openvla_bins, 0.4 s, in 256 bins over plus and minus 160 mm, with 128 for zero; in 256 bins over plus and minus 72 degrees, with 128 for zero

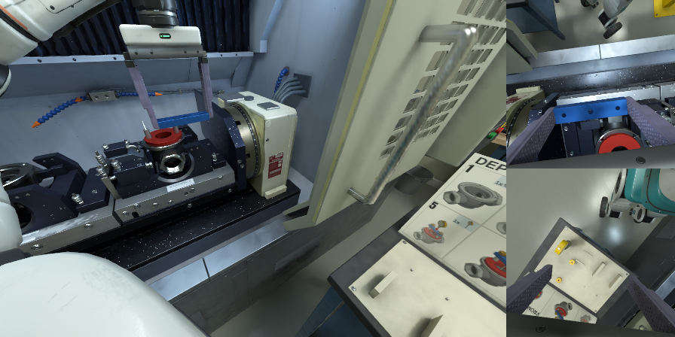R 368 116 48, 0 80 60, -85 -31 42, 128. L -166 -124 404, 1 81 59, -86 31 -41, 115. Base. Camera 1388, 0 -80 -60

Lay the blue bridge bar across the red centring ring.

128 128 128 128 128 128 255 65 99 176 128 128 128 210 128 128 128
